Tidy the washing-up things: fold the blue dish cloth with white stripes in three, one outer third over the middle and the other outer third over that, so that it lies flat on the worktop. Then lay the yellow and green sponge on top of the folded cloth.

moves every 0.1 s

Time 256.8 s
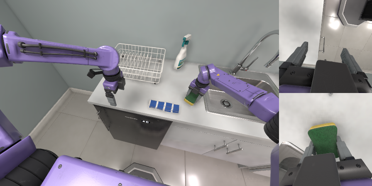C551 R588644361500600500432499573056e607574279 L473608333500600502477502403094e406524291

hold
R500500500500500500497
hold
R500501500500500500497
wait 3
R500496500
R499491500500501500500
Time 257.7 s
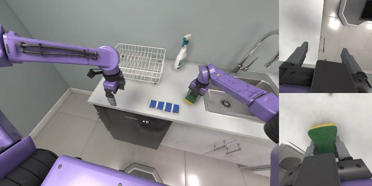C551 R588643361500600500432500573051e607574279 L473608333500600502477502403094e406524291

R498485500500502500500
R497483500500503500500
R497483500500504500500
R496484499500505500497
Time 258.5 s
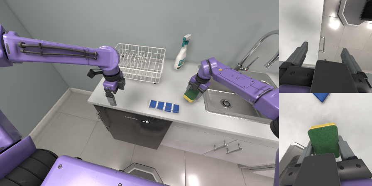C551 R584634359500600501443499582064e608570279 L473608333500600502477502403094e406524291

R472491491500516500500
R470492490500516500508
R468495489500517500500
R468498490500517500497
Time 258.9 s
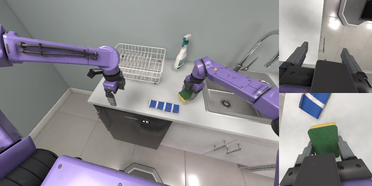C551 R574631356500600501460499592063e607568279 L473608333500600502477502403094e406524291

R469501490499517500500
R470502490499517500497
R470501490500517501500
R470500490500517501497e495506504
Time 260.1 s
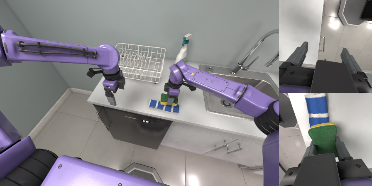C551 R545631346501600501517499598051e600571284 L473607333500600502477502403094e406524291

R486511495500506500500
R488513496500505500500
R490513497500504501500
R492510497500503501500
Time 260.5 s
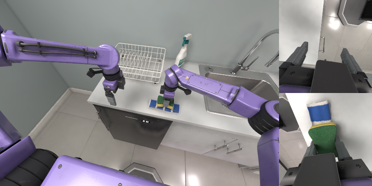C551 R541635344501600501524499597050e598574286 L473607333500600502477502403094e406524290

R495506498500502500500
R498503499500501500500
hold
hold
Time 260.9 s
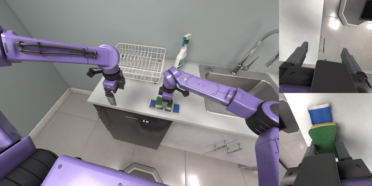C551 R540637344500600500526499597050e597575286 L473607333500600502477502403094e406524290

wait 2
R501501500
R501502501
R501504501
R501504500
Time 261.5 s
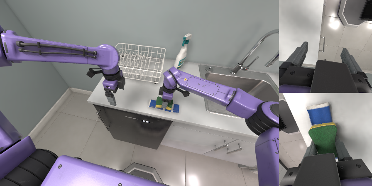C551 R540638344500600500526499597050e597575286 L473607333500600502477502403094e406524291

R501504499
R501504498
R501504499
R501504499
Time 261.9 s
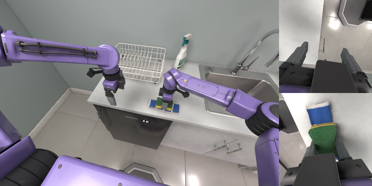C551 R540639344500600501526499597050e598576286 L473607333500600502477502403094e406524291

R500503500
R500503500
R500503500
hold
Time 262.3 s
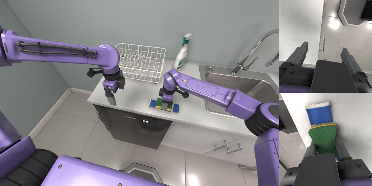C551 R540640344500600500526499597050e598576286 L473607333500600502477502403094e406524290

R501502500
hold
hold
hold
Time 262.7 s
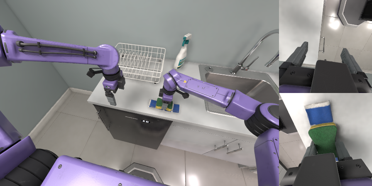C551 R540641344500600500526500597050e598577286 L473607333500600502477502403094e406524290

R500500500500500500506
hold
R500500500500500500507
hold
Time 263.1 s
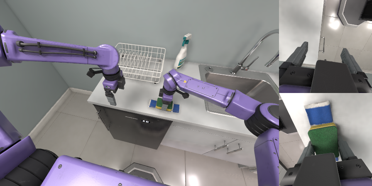C551 R540641344500600500526500597064e598577286 L473607333500600502477502403094e406524290

R500499500500500500507
hold
R500499500500500500509
hold
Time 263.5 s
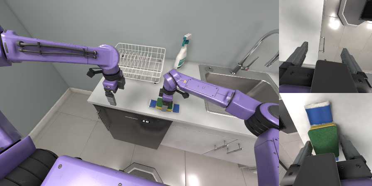C551 R540641344500600500526500597079e598577286 L473607333500600502477502403094e406524290

R500500500500500500510
hold
hold
R499495499
R499490499500500500503
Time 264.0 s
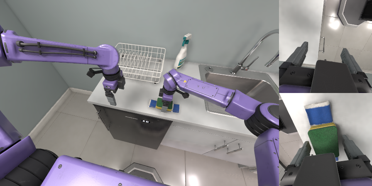C551 R540641344500600500526500597089e598576286 L473607333500600502477502403094e406524290

R499483499
R500480499
R500476499
R500474499
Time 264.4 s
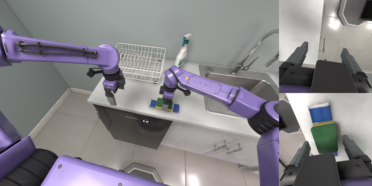C551 R540634344500600501526499597092e598573285 L473607333500600502477502403094e406524291

R503472498
R507471496
R515470490
R522470485
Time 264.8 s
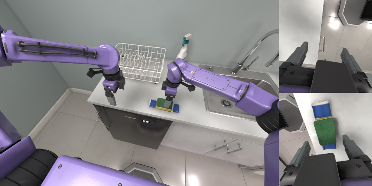C551 R542624342500600501526499597092e601568284 L473607333500600502477502403094e406524290

R527471481
R529474479
R530477480
R530478481
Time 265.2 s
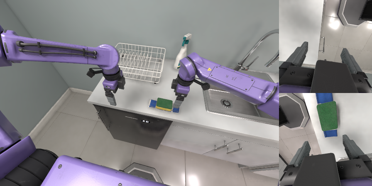C551 R552615336500600501526499597092e610563276 L473607333500600502477502403094e406524291

R530480481
R531480479
R531481479
R531483479
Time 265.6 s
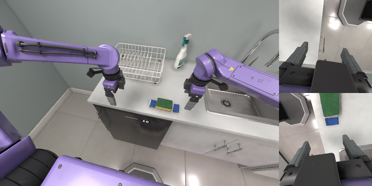C551 R563607329500600501526499597092e618560267 L473607333500600502477502403094e406524290

R530486480
R530488481
R528490482
R526492484
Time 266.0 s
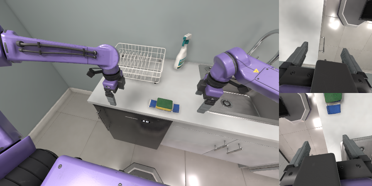C551 R573603322500600501526499597092e624558257 L473607333500600502477502403094e406524291

R523494485
R520494487
R517495488
R514496490
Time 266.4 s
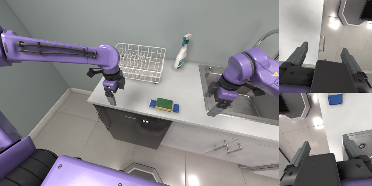C551 R581601317500600501526499597092e627559249 L473607333500600502477502403094e406524291

R509498494
hold
hold
hold
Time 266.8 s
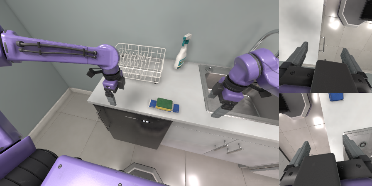C551 R583600316500600501526499597092e628559247 L473607333500600502477502403094e406524291

hold
hold
hold
hold
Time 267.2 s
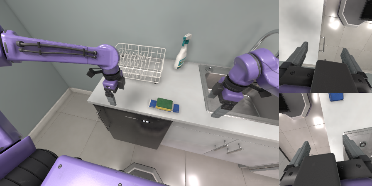C551 R583600316500600500526500597092e628559247 L473607333500600502477502403094e406524291

hold
hold
hold
hold
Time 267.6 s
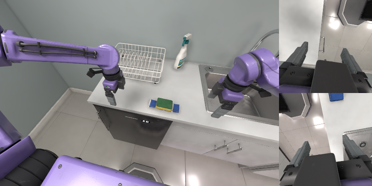C551 R583600316500600500526500597092e628559247 L473607333500600502477502403094e406524290

done
